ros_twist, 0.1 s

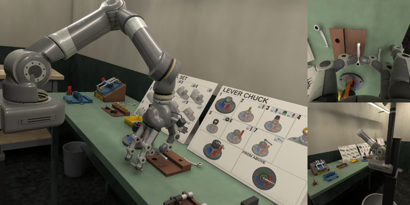R 347 -381 49, 7 -1 -100, -98 16 -7, 1, tips 0 -15 158, 30 95 176, 0 10 160, -30 98 175. Base. Camera -191 -857 390, 69 68 -24, 72 -69 12

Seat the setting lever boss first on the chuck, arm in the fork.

twist: {linear: {x: -0.019, y: 0.087, z: 0.086}, angular: {x: 0.00, y: 0.00, z: 0.00}}
gripper: {position: 0.000}
thumb: {thumb_x: 0.000, thumb_y: 0.000, thumb_z: 0.000}
index: {index_x: 0.000, index_y: 0.000, index_z: 0.000}
middle: {middle_x: 0.000, middle_y: 0.000, middle_z: 0.000}
ring: {ring_x: 0.000, ring_y: 0.000, ring_z: 0.000}
cmd_vel: {linear: {x: 0.000, y: 0.000}, angular: {z: 0.00}}
